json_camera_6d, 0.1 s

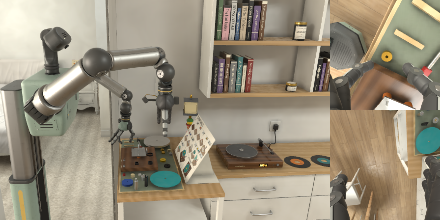R -2 70 1371, -2 95 32, -3 -32 95, 126, tips 0 -75 145, 23 74 147, 0 74 147, -23 74 147. L -267 208 2142, -6 95 29, 86 -10 50, 48, tips 0 39 145, 23 -101 131, 0 -26 147, -23 -101 131. Base. Camera 954, 2 -95 -32
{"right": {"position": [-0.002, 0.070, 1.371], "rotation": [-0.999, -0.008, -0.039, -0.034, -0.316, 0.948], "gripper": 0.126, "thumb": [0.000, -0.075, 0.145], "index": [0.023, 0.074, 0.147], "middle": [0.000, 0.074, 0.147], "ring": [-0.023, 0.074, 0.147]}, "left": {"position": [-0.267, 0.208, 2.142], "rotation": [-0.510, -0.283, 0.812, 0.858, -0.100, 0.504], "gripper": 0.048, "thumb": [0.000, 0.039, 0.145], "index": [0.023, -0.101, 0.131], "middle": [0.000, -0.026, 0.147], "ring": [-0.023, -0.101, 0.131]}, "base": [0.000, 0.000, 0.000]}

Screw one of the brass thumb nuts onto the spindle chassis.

{"right": {"position": [-0.002, 0.070, 1.371], "rotation": [-0.999, -0.009, -0.039, -0.034, -0.316, 0.948], "gripper": 0.126, "thumb": [0.000, -0.075, 0.145], "index": [0.023, 0.074, 0.147], "middle": [0.000, 0.074, 0.147], "ring": [-0.023, 0.074, 0.147]}, "left": {"position": [-0.267, 0.208, 2.142], "rotation": [-0.510, -0.283, 0.812, 0.858, -0.100, 0.504], "gripper": 0.036, "thumb": [0.000, 0.028, 0.145], "index": [0.023, -0.103, 0.129], "middle": [0.000, -0.024, 0.147], "ring": [-0.023, -0.103, 0.129]}, "base": [0.000, 0.000, 0.000]}
